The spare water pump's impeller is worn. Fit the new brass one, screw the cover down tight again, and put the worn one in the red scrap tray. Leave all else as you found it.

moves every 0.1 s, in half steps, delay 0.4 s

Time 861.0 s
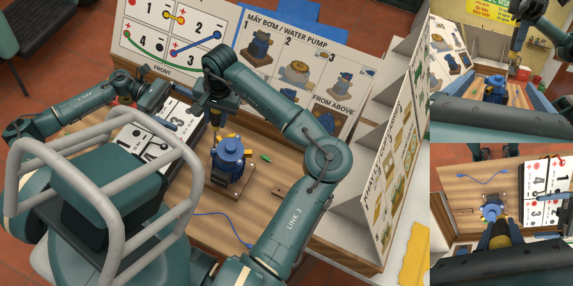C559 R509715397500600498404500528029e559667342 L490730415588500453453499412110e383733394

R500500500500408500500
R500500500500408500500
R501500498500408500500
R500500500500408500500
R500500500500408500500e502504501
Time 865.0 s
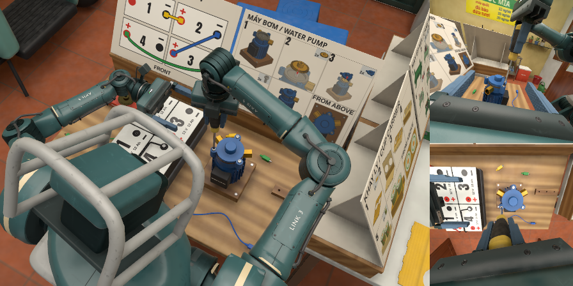C559 R509717397501600502597500475029e561676345 L490730415588500453453499412110e383733394

hold
R500508500
R500512500
R500516500
hold
R501516502498512501500
R501518502498534501500
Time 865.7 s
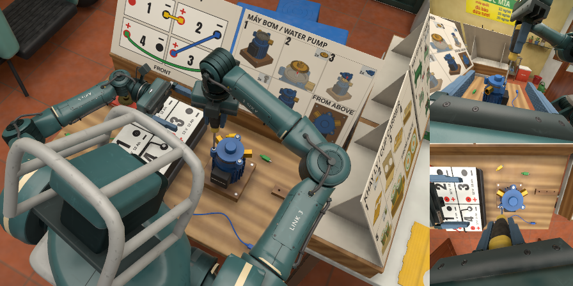C559 R509717397501600502597500475029e561676345 L490730415588500453453499412110e383733394

R501518502498552501500
R500520500500558500500
R501520498500560500500
R500518500500560500500
R501520502498560501500
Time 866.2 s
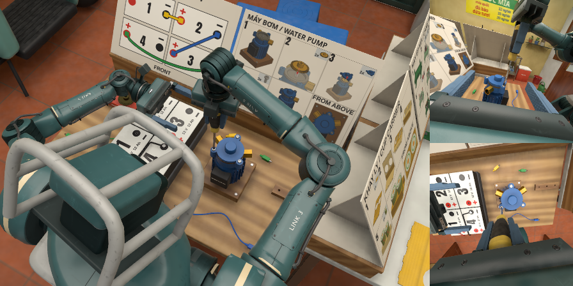C559 R509717397501600502591500460029e561676345 L490730415588500453453499412110e383733394

R501520502498560501500
R501518498500560500500
R501518498500560500500
R501518502498560501500
R501520502498560501500
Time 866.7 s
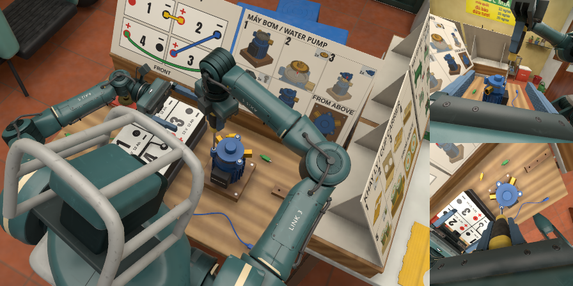C559 R509717397501600501558500418029e561675344 L490730415588500453453499412110e383733394

R500520500498560499500
R501520498500560500500
R501518498500560500500
R502518501498560501500
R502520501498560501500
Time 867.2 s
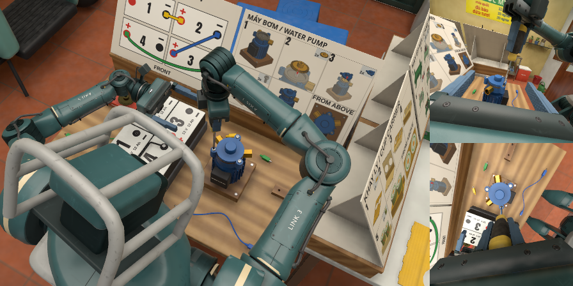C559 R509717397502600501501501400029e560673344 L490730415588500453453499412110e383733394

R499520502498558499500
R500520500498560499500
R499520502498560499500
R502520499499560502500
R502520499499558502500
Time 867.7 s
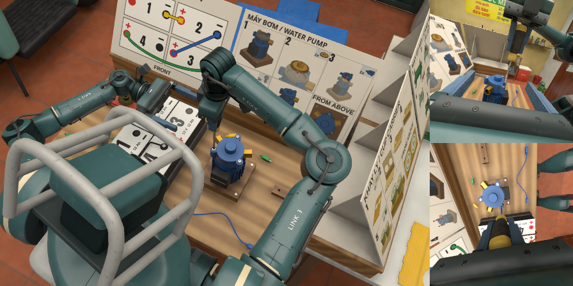C559 R509717397501600500454501411029e560672344 L490730415588500453453499412110e383733394

R499518502498560499500
R500520500498560499500
R500520500498560499500
R504520501498558501500
R502520501498560501500
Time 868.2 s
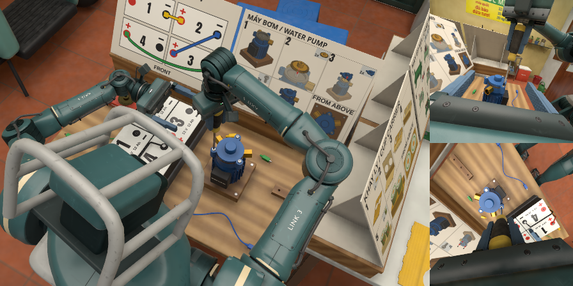C559 R509717397501600500415500447029e560670343 L490730415588500453453499412110e383733394

R500520500498560499500
R500518500498560499500
R500520500498560499500
R500520500498560499500
R500520500498560499500
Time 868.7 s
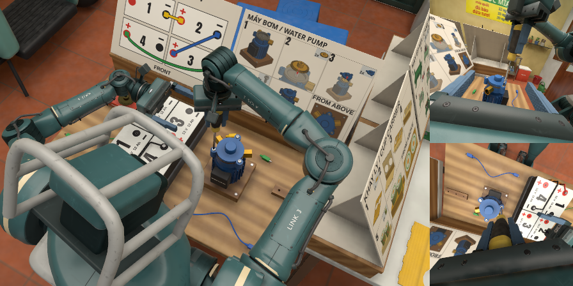C559 R509717397500600499400500504029e560668342 L490730415588500453453499412110e383733394

R500520500498560499500
R500520500498560499500
R504520501498560501500
R504520501498560501500
R502520501498560499500
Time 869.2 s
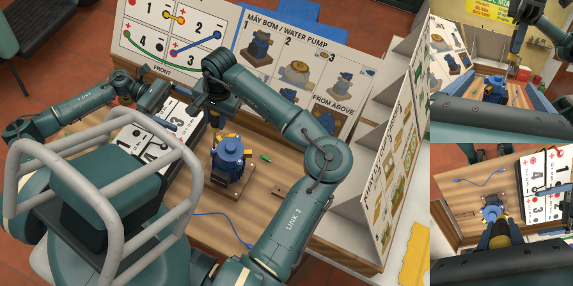C559 R509717397500600499414500551029e559666342 L490730415588500453453499412110e383733394

R498520499499560498500
R502520501498560499500
R502520501498560499500
R502520501498560499500
R502520501498560499500
